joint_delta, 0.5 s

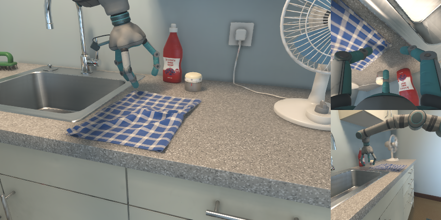R joints -11 49 8 43 -15 73 6, 797 16 971, 15 -22 -96, 98 16 12, 89, tips 0 -52 179, 48 28 179, -48 28 179. Camera 11 -316 1202, 88 26 -39, 29 -96 1

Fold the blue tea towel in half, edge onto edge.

R507485506517515475366480t500510500i490494500m509495500
